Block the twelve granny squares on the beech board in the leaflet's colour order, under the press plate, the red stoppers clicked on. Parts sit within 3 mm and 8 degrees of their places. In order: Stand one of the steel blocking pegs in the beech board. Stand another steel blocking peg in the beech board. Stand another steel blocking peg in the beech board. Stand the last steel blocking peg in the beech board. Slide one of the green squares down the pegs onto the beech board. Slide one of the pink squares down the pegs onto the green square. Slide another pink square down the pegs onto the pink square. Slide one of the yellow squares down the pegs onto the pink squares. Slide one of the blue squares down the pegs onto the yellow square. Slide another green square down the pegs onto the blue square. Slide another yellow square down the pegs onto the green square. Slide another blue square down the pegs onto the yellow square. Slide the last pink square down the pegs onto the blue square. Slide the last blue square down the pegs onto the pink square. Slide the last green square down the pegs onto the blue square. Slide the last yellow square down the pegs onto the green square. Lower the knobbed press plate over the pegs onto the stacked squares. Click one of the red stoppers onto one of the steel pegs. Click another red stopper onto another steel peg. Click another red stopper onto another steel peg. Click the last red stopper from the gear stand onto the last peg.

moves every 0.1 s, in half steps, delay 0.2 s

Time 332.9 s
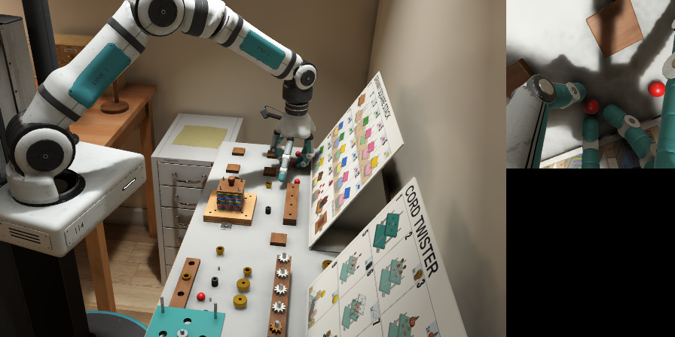C530 R533663542500600500600500501027t500478646i609465633m513518647r487518647l388464629e454553498

Rt500505500m497496500r503496500
Rt500505500m497495500r503496500
Rt500505500m497496500r503496500
Rt500505500m496495500r503495500
Rt500500499m499498499r501499499
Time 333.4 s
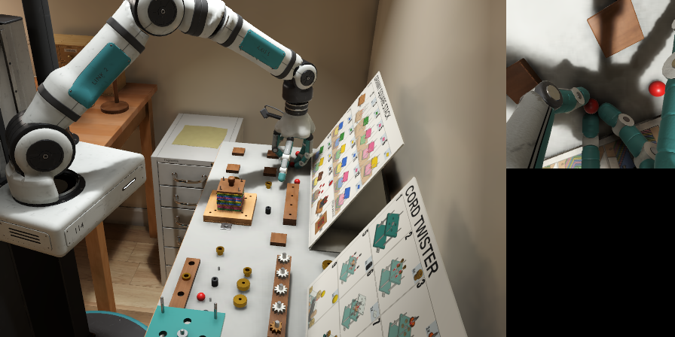C530 R533663542500600500600500501014t500485647i609465633m509512647r491513647l388464629e453553498

Rt500503497m497497497r502497497l501500501
Rt500507495i500500499m496495495r504495495l505501504
Ri497501503m496496497r504495497l506502505
Rt500507497i495502504l506502505
Ri495501504r503496498l506502505
